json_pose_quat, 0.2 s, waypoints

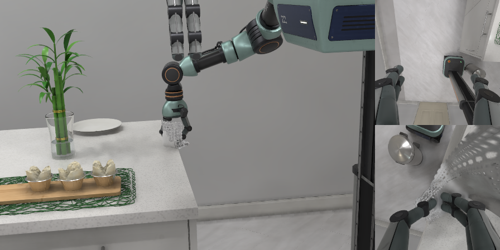R 345 -571 924, -2 -1 -100, 92 38 -2, 7, tips 0 -10 141, 12 14 143, -12 14 143. L 411 361 1343, 0 0 -100, 0 -100 0, 126, tips 0 75 145, 12 -74 147, -12 -74 147. Camera 485 1097 1415, -10 -96 -25, -99 12 -4
{"right": {"position": [0.345, -0.571, 0.924], "rotation": [0.004, -0.555, -0.832, 0.008], "gripper": 0.007, "thumb": [0.000, -0.010, 0.141], "index": [0.012, 0.014, 0.143], "middle": [-0.012, 0.014, 0.143]}, "left": {"position": [0.411, 0.361, 1.343], "rotation": [0.000, -1.000, 0.000, 0.001], "gripper": 0.126, "thumb": [0.000, 0.075, 0.145], "index": [0.012, -0.074, 0.147], "middle": [-0.012, -0.074, 0.147]}}

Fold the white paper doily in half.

{"right": {"position": [0.340, -0.572, 0.920], "rotation": [-0.020, -0.533, -0.845, -0.034], "gripper": 0.013, "thumb": [0.000, -0.014, 0.144], "index": [0.012, 0.016, 0.145], "middle": [-0.012, 0.015, 0.145]}, "left": {"position": [0.411, 0.362, 1.343]}}
